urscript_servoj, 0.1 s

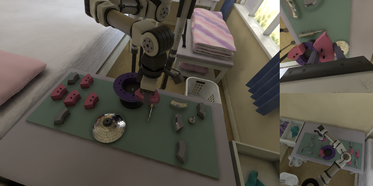R joints 42 100 -87 99 -80 91 -34, 750 71 215, 0 0 -100, 100 2 0, 44. Torso joints 638. Base. Camera 1069 97 604, -64 -12 -76, -26 96 7
servoj([0.7405, 1.7467, -1.5172, 1.7314, -1.3891, 1.5937, -0.5955])
rq_move(152)
set_torso([0.638])
set_base([0.000, 0.000, 0.0000])

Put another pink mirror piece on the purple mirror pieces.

servoj([0.7582, 1.7404, -1.5033, 1.7760, -1.3905, 1.6011, -0.7403])
rq_move(159)
set_base([0.000, 0.000, 0.0001])
